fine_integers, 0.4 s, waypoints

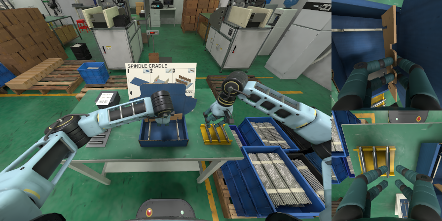R 457 -236 117, 0 0 -100, -1 100 0, 16, tips 19 -5 130, 19 27 131, -19 27 131, -19 -5 129. L 491 12 101, 43 1 -90, 90 -2 43, 0, tips 19 16 132, 19 5 119, -19 8 117, -19 21 133. Base. Head 0 47. Camera 133 -1 551, 68 0 -73, 0 -100 0
45673,-23581,11707,128,-31410,2,1559,1857,-495,12956,1857,2685,13115,-1857,2665,13137,-1857,-460,12888,49117,1151,10080,19928,19652,4545,0,1920,1600,13245,1857,482,11944,-1857,838,11687,-1857,2060,13343,0,0,0,-17,8192

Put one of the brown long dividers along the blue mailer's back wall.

45692,-23605,11691,42,-31377,-3,1627,1857,-583,13042,1857,2690,13110,-1857,2668,13194,-1857,-365,12813,50017,1205,5869,20180,19498,4582,0,1968,608,12883,1857,993,11652,-1857,1135,11472,-1857,1796,13246,-21,4,-1,-20,8195
